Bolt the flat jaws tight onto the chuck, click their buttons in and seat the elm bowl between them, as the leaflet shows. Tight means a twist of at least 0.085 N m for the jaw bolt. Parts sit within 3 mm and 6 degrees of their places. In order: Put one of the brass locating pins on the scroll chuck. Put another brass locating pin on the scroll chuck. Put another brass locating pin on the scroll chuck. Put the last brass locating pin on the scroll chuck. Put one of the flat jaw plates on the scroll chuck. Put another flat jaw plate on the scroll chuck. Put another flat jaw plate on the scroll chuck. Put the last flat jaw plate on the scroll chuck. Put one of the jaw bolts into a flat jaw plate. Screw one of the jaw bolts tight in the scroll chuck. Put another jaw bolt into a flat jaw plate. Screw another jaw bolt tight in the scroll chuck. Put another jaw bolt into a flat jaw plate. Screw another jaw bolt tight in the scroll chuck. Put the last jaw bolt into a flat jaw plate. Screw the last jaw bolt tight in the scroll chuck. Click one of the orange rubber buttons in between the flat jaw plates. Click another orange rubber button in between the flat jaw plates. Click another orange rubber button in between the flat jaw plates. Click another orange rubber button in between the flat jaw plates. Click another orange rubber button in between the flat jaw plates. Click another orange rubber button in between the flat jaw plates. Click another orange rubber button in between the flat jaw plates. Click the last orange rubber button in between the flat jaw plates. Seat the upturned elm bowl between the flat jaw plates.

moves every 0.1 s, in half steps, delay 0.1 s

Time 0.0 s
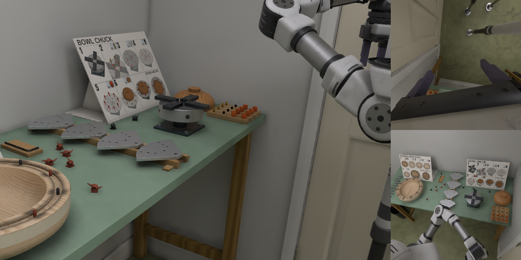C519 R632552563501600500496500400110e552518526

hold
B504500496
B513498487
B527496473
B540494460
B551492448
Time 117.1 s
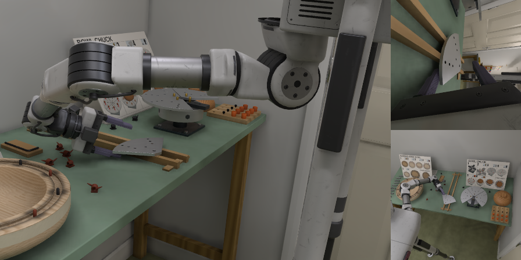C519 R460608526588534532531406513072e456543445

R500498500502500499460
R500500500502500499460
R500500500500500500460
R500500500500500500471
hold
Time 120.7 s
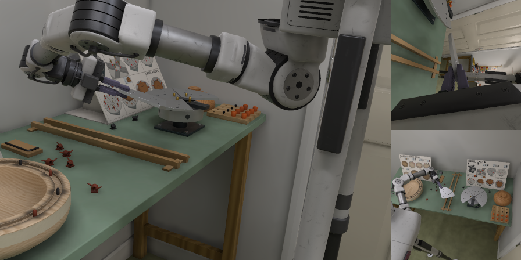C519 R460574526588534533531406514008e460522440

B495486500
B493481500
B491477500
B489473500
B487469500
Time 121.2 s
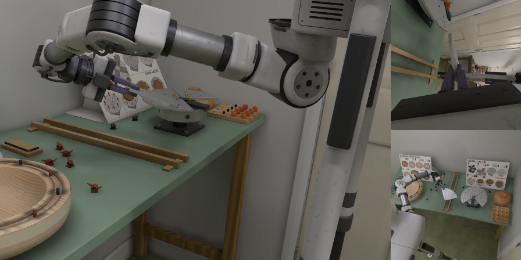C519 R468574534588534533531406514008e468522448

B486466501
B485463501
B484460500
B483457500
B483456500
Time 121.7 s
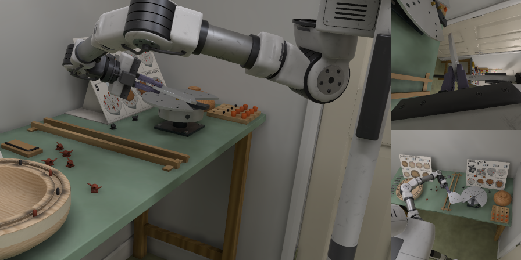C519 R484574547588534533531406514008e483522461

B482455501
B482454501
B482453501
B482454500
B482455500
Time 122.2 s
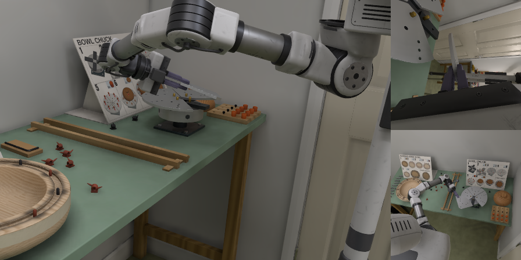C519 R502574564588534533531406514008e502522478

B482456500
B483457500
B484460500
B485463500
B486466501
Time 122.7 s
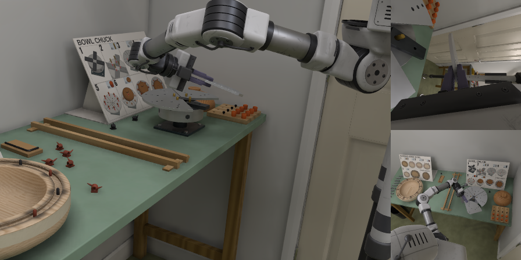C519 R520574579588534533531406514008e519522493

B488469501
B489473500
B491477500
B493481500
B495486500
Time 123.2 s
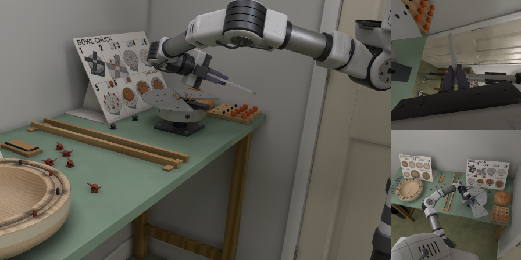C519 R530574589588534533531406514008e530522503

B496491500
hold
hold
hold
hold
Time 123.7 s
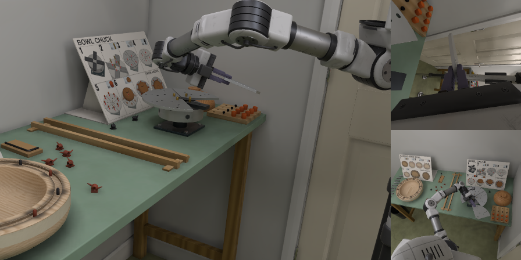C519 R532574590588534533531406514008e532522504

hold
R489494506503492496500
R480490513503482494500
R474488519506468490500
R475486520509458486500
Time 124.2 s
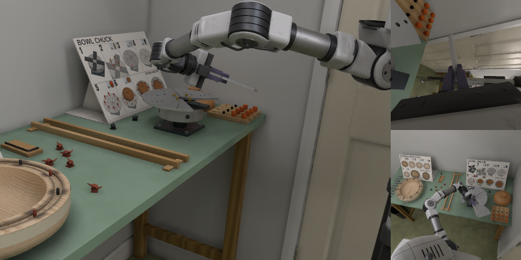C519 R528572593584531544527405515008e532523501

R475486520510452485500e515508440
R476486519510452485500
R477486517513452486500
R477486517514450488500
R475488516515450490500
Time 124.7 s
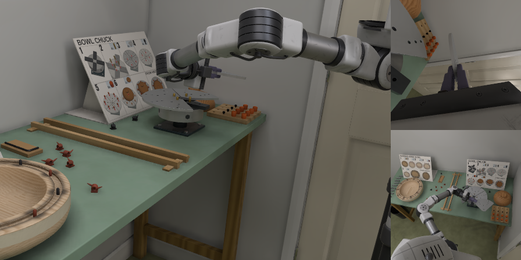C519 R522570597560517578509401514008e537526485

R474488519513450491500e526524438
R474490519514450492500e529532437
R475490518515448494500e530546438
R475492518516448496500
R475494518515450499500
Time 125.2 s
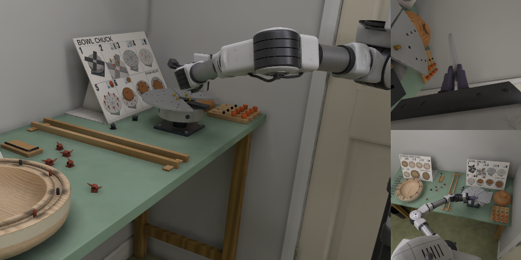C519 R515568602520504598500400504008e544536469

R478498519515450499500
R482500517513448500500
R485502515512448501500
R487504514511448503500
R489506513509450504500
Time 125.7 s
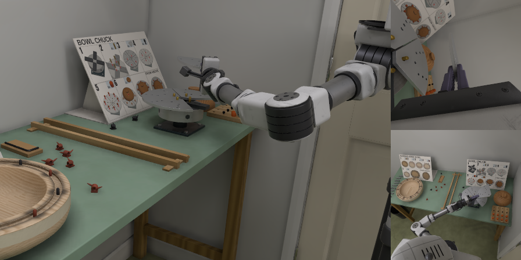C519 R510569606475495597500400495008e555574464

R492506511508450502500e582694572
R496506509506450503500
R498508508506448503500
R498510505505448504500
R502510504504448503500
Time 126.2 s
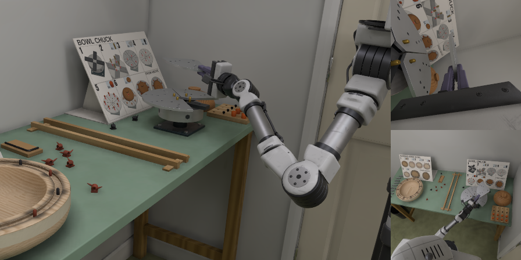C519 R509571608435491576506400493008e578617489

R505510502502448504500
R509510500501448502500
R509508500499456503500
R508506498498464501500e590524599
R509508495498470501500e601512600
